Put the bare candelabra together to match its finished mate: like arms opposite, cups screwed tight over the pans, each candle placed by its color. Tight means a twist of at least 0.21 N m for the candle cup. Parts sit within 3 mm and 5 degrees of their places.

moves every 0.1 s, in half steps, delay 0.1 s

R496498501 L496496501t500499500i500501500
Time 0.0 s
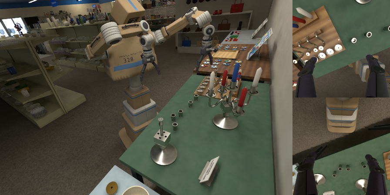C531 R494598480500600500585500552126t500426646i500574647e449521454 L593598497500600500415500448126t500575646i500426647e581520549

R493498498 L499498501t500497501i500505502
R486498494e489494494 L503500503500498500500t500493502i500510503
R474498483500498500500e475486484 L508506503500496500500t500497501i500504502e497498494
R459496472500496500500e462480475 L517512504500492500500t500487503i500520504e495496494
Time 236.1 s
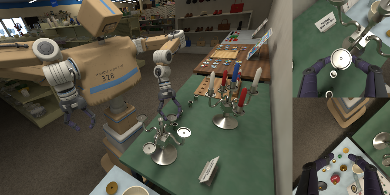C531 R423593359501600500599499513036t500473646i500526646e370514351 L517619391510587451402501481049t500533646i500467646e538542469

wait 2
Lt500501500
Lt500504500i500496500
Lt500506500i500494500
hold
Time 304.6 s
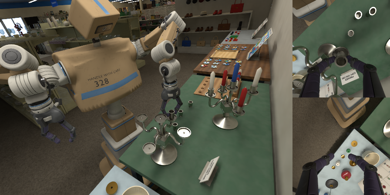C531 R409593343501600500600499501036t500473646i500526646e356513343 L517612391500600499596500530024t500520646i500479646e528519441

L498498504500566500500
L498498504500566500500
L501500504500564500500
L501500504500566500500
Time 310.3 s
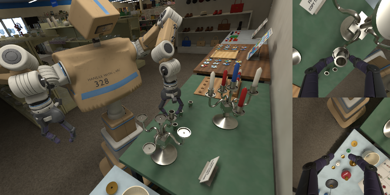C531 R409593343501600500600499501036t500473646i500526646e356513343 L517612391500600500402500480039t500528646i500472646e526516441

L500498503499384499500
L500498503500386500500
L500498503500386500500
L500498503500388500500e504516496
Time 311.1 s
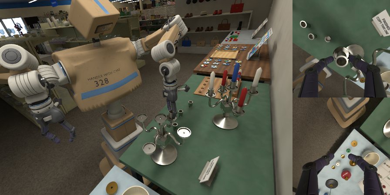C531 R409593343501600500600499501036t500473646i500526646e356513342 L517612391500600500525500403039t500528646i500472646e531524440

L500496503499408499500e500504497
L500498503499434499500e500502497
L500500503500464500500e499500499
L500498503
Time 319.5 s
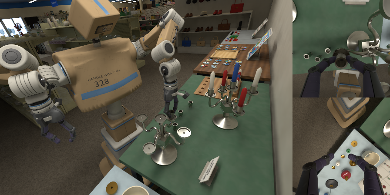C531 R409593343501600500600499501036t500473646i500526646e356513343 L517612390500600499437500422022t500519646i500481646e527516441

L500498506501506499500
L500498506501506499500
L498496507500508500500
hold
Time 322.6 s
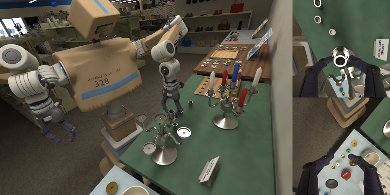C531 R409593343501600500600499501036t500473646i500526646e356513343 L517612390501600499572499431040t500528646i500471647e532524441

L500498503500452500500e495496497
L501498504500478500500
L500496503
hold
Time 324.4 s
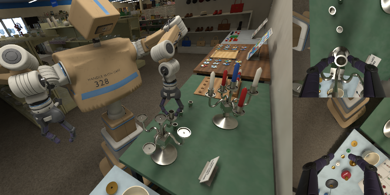C531 R409593343501600500600499501036t500473646i500526646e356513343 L517612390501600499593499463029t500522646i500477647e531524440

Lt500494498i500509497
Lt500485494i500523491
Lt500476488i500535482
Lt500474487i500537480
Lt500474488i500538480
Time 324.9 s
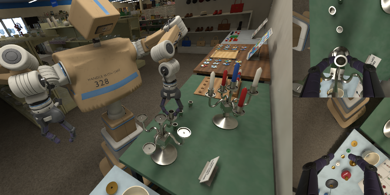C531 R409593343501600500600499501036t500473646i500526646e356513343 L517612390501600499593499463023t500519646i500480647e531524440

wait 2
L501496504499504501500
L501498504500510500500
L500498506500512500500
L498496504500512500500
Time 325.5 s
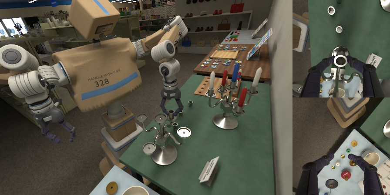C531 R409593343501600500600499501036t500473646i500526646e356513343 L517612390501600499591499459022t500519646i500480647e532524441

L498496504500512500500
L500498503500512500500
L500498506500510500500
L500498506500508500500
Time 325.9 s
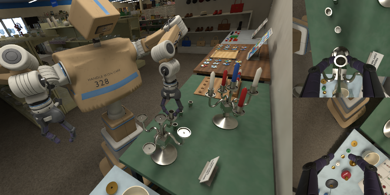C531 R409593343501600500600499501036t500473646i500526646e356513343 L517612390501600499588499452022t500519646i500480647e531523441

hold
L498496504500506500500
hold
L500498506500506500500
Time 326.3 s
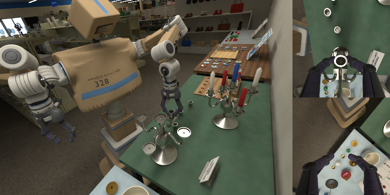C531 R409593343501600500600499501036t500473646i500526646e356513343 L517612390501600499586499449022t500519646i500480647e531523441

L500498506500506500500
L501498504500506500500
L501498504500506500500
L500498506500506500500
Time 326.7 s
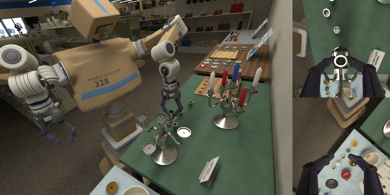C531 R409593343501600500600499501036t500473646i500526646e356513343 L517612390501600499585499447022t500519646i500480647e531523441

hold
L500498506500506500500
L501496504500506500500
L500496506500506500500
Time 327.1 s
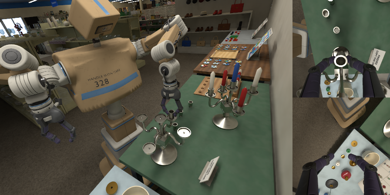C531 R409593343501600500600499501036t500473646i500526646e356513343 L517612390501600499583499445022t500519646i500480647e531523441

L500498506500506500500
L500498506500506500500
L500498506500506500500
L498498504500506500500
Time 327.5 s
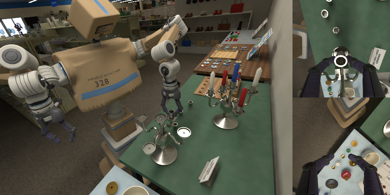C531 R409593343501600500600499501036t500473646i500526646e356513343 L517612390500600499582499443022t500519646i500480647e531523441

L498498504500506500500
L500498506500506500500
L500498506500506500500
L500498506500506500500
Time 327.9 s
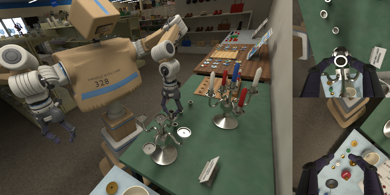C531 R409593343501600500600499501036t500473646i500526646e356513343 L517612390500600499580499440022t500519646i500480647e531523441

L500498503500498500500
hold
L498498504500500500500
hold
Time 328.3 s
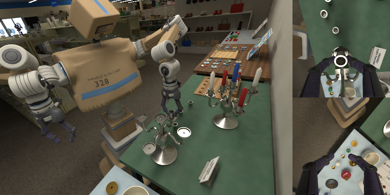C531 R409593343501600500600499501036t500473646i500526646e356513343 L517612390501600499581499441022t500519646i500480647e531523441

hold
Lt500480492i500530486
Lt500493498i500511497
Lt500501500i500499500
Lt500503500i500497500
Lt500504500i500495500
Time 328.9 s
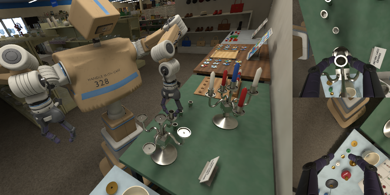C531 R409593343501600500600499501036t500473646i500526646e356513343 L517612390501600499581499441026t500521646i500478647e531523441

hold
Li500498500
Lt500501500
Lt500505500i500496500
hold
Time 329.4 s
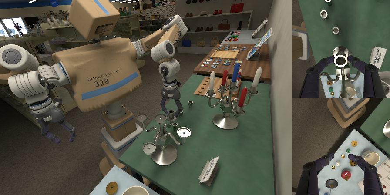C531 R409593343501600500600499501036t500473646i500526646e356513343 L517612390501600499580499441033t500525646i500475647e531523441

hold
hold
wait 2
L501492504
L501484504t500501500
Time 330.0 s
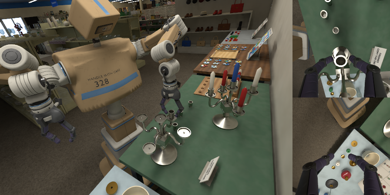C531 R409593343501600500600499501036t500473646i500526646e356513343 L517612390501600499580499441042t500529646i500471647e531523441

L500472503
L503462506t500502500i500499500
L512462522
L522470542500498500500t500502500i500497500
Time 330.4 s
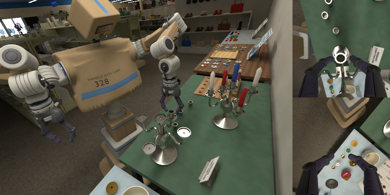C531 R409593343501600500600499501036t500473646i500526646e356513343 L518607390501600499580499441043t500530646i500471647e530520442

L536480564501496501500
L544490579501496501500t500502500
L549498585501496501500
L549506585
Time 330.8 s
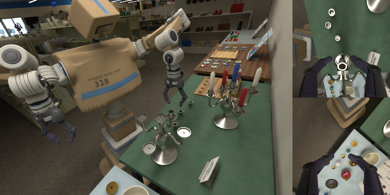C531 R409593343501600500600499501036t500473646i500526646e356513343 L524603402500600499582499442047t500532646i500468647e538517453

L545520580503498500500e537508566
L547532579
L544540576
L545542575
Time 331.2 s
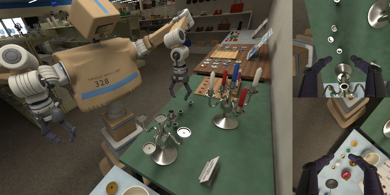C531 R409593343501600500600499501036t500473646i500526646e356513343 L534607418500600499583500444048t500533646i500468647e547519468

L547544576
L547544576
L544544576
L541544576
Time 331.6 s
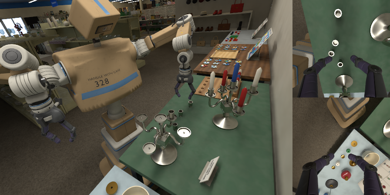C531 R409593343501600500600499501036t500473646i500526646e356513343 L544617434500600499583500444048t500533646i500468647e554527483

L542544577e509534570
L544542573e503532567
L544540573
L541540570
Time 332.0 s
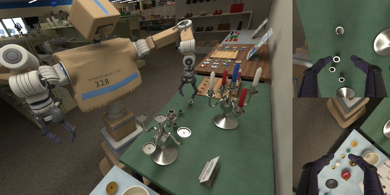C531 R409593344501600500600499501036t500473646i500526646e356514343 L553626449499600500582500443048t500533646i500468647e556534498

L536548561e499546552
L529556547e501548537
L517560528e503544516
L505558512e504538496
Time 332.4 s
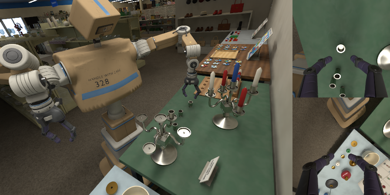C531 R410593344501600500600499501036t500473646i500526646e356513343 L561637462499600500582500443048t500533646i500468647e555544509

L500552503e506536492
Re504502499 L497542500e503528492
L499530501
L499520501
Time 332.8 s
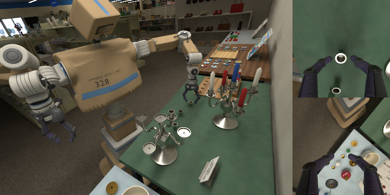C531 R410593344500600500600500501036t500473646i500526646e356514343 L562648463499600500583501444048t500533646i500468647e556551509

L497512500
L497506500
hold
L499498501
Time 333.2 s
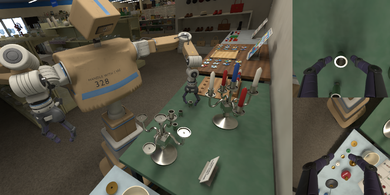C531 R410593344501600500600499501036t500473646i500526646e356514343 L562652463500600500583500444048t500533646i500468647e556552508

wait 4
L497496497
hold
hold
hold
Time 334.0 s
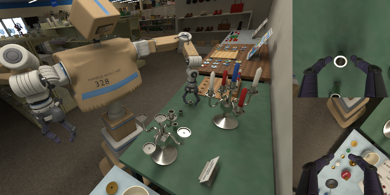C531 R410593344500600500600500501036t500473646i500526646e356514343 L562652463500600500583500444048t500533646i500468647e556552507

L496498501t500496499i500505499
Lt500488497i500517495
Lt500495499i500507499
Lt500487497i500519495
Lt500503501i500494502
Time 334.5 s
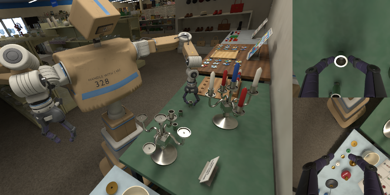C531 R410593344500600500600500501036t500473646i500526646e356514343 L562652463500600500583500444030t500525644i500478644e556553507

Li500493502
Lt500501501i500499501
Lt500492499i500513497
Lt500484496i500524492
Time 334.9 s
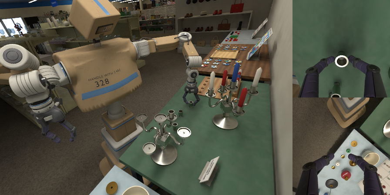C531 R410593344500600500600500501036t500473646i500526646e356514343 L562652463500600500583500444035t500527645i500475646e556553507

Lt500497501i500503501
Lt500497499i500504499
Lt500490496i500514495
Lt500484494i500523490
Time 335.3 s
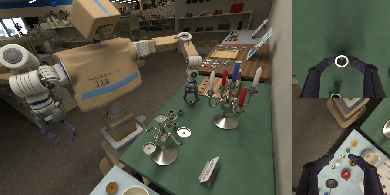C531 R410593344501600500600500501036t500473646i500526646e356514343 L562652463500600500583500444026t500523646i500480646e556552507

hold
Lt500484494i500523490
hold
hold
L497490503
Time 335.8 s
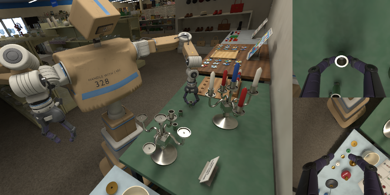C531 R410593344500600500600500501036t500473646i500526646e356514343 L562652463500600500583500444023t500521645i500481645e556553507

L497484503
L499470501
L499460499
L497448497500498500500
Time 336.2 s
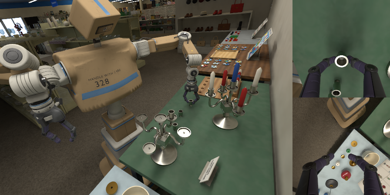C531 R410593344500600500600500501036t500473646i500526646e356514343 L562648463500600500583500444023t500521645i500481645e556552509

L492442494500496500500
L478440482500488500500
L462438467501480501500
L453436453501472501500e508462455
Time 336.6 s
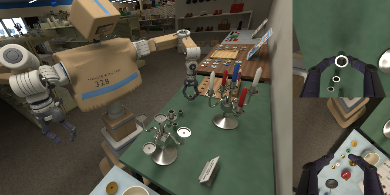C531 R410593344500600500600500501036t500473646i500526646e356514343 L559637460500600499586499449023t500521645i500481645e555548510

L446438449500468500500e506452444
L443438449500468500500e502442439
L443438449501468501500e496436436
L448438450500468503500e491436439
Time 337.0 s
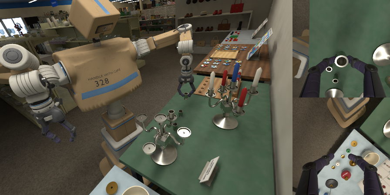C531 R410593344500600500600500501036t500473646i500526646e356513342 L548625450501600499595499469023t500521645i500481645e556539500

L448436450500468503500e486442440
L446436449499468501500e479440441
L445438447501466501500e472438439
L445438447501466501500e469444442
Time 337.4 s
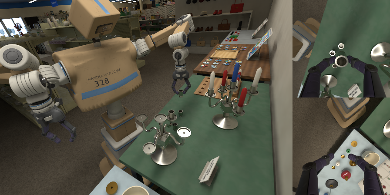C531 R410593344500600500600500501036t500473646i500526646e356513342 L538612439501600499600499491023t500521645i500481645e554526488

L444438446499466501500e469452444
L443442449499468501500
L445450450500468503500
L443464449500468503500
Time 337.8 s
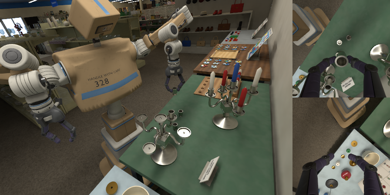C531 R409593343501600500600499501036t500473646i500526646e356513342 L526600428501600500599499515023t500521645i500481645e547515477

L443480449500468500500
L443488449500468500500
L443488449499468501500
L442490447499468501500e459492440
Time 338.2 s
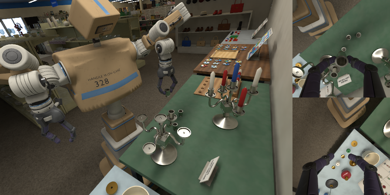C531 R409593343500600500600500501036t500473646i500526646e356513342 L514596417501600500593499538023t500521645i500481645e540511464

L443490449499468501500
L442490447497468500500
L443490449499468501500e448492448
L443490449499468501500e439486453
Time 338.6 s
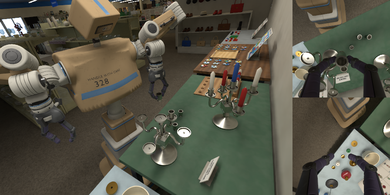C531 R409593343501600500600499501036t500473646i500526646e356513342 L502595405501600500581500558023t500521645i500482645e531510451

L443488449499468501500
L443488449497470500500
L445490450497470500500
L446490449497468500500
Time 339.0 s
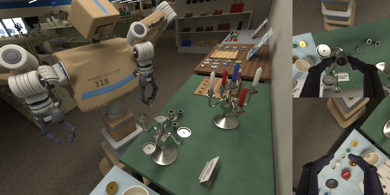C531 R409593343501600500600499501036t500473646i500526646e356513342 L491593394500600500566500575023t500521645i500482645e519508441

L447492453499470501500
L458502462499478501500
L473514476500484500500
L488522492
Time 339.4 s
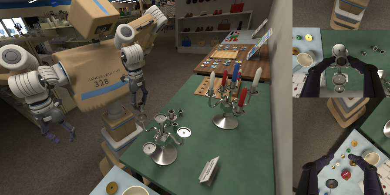C531 R409593343501600500600499501036t500473646i500526646e356513342 L481593384500600500551500586023t500521645i500482645e507511433

L496520501
L501514504
L501510504497500500500
hold
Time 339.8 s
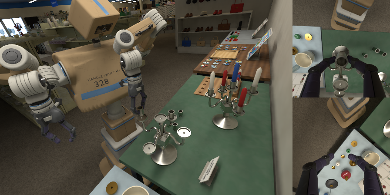C531 R409593343501600500600499501036t500473646i500526646e356513342 L480597384500600500549500587023t500521645i500482645e506514431

hold
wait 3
L501498504
L503498506
L503498506
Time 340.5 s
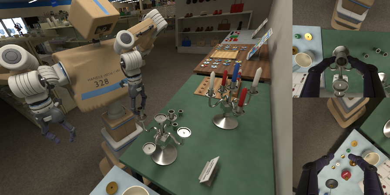C531 R409593343501600500600499501036t500473646i500526646e356513342 L480598384500600499549500587023t500521645i500482645e506515431

hold
hold
L500500503
L500504503
L500504503
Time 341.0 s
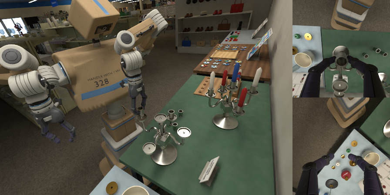C531 R409593343501600500600499501036t500473646i500526646e356513342 L480598384500600499549500587023t500521645i500482645e507515431

L500504503
hold
hold
hold
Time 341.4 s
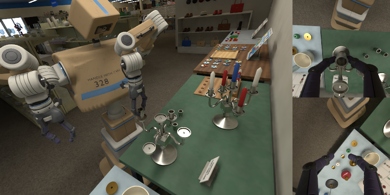C531 R409593343501600500600499501036t500473646i500526646e356513342 L480599384500600499549500587023t500521645i500482645e507515430

L500498503
L500500503
L500502503
L500502503
L500502503
L501502504
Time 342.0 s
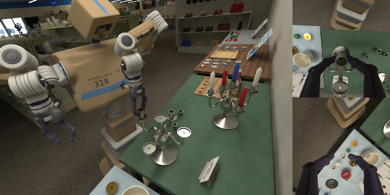C531 R409593343501600500600499501036t500473646i500526646e356513342 L480600383500600500549500587023t500521645i500482645e507516430

L501502504
L501502504
L500502503
hold
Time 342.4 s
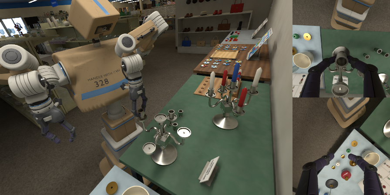C531 R409593343501600500600499501036t500473646i500526646e356513342 L480601384500600499549500587023t500521645i500482645e507516430

L500500503
L501500504
L501500504
L500498503
hold
hold
L501498504
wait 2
